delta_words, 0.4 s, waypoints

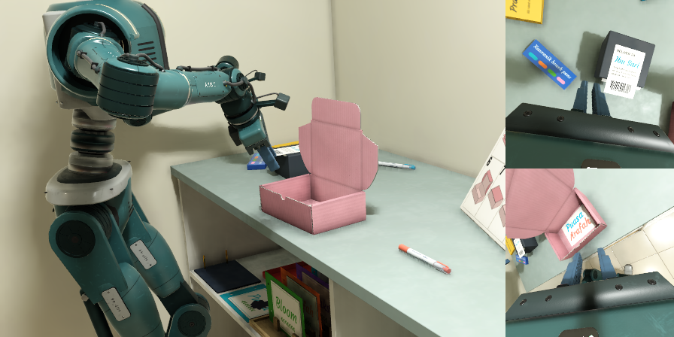R 11 356 1438, 36 83 41, 10 41 -91, 30. L -11 411 2017, 38 91 14, 36 0 -93, 10. Base. Camera 1338, -2 25 97, 100 8 0

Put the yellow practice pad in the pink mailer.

R down 1 near 1 tipaway 0 L right 1 down 1 away 4 tipaway 0 B500504494
